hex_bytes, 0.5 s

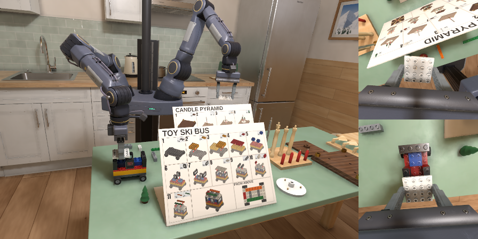R -201 417 739, 0 100 0, 29 0 -96, 63. L 245 240 1041, 1 100 0, -99 1 10, 63. Base. Camera 1298, 2 34 94, 100 -6 0

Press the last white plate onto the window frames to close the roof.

7FC7FF80080080080084B9EBEC67E57EF7FBD4284C800800800
